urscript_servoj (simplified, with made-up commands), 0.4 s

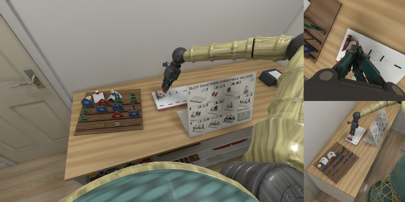R joints 111 64 50 104 106 55 31, 715 -389 107, 8 27 -96, 0 -96 -27, 2. Torso joints 745. Base. Head -24 49. Camera 122 -33 741, 61 -26 -75, -40 -92 0
servoj([1.9334, 1.1232, 0.8769, 1.8121, 1.8445, 0.9642, 0.5375])
rq_move(250)
set_torso([0.745])
set_base([0.000, 0.000, 0.0000])
set_head([-0.4107, 0.8472])

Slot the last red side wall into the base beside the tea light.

servoj([1.8942, 1.1274, 0.8577, 1.7895, 1.8472, 0.8988, 0.6211])
rq_move(255)
set_base([0.000, 0.000, -0.0002])
